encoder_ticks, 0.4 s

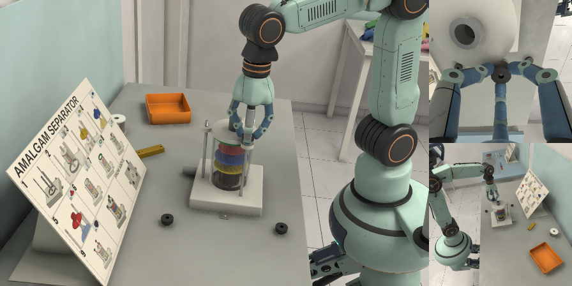R joints -20 -7 102 -4 74 -119, 351 118 211, 0 0 -100, -76 64 0, 24, tips 0 -19 146, 18 10 147, -18 10 146. Torso joints 155. Base. Camera 494 969 685, -7 -86 -51, -100 4 7
1818,1972,3209,2003,2892,694,24,0,-19,146,18,10,147,-18,10,146,155,0,0,2048

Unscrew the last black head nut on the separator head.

1819,1971,3209,2004,2892,1154,39,0,-28,147,24,14,147,-23,13,146,155,0,0,2048
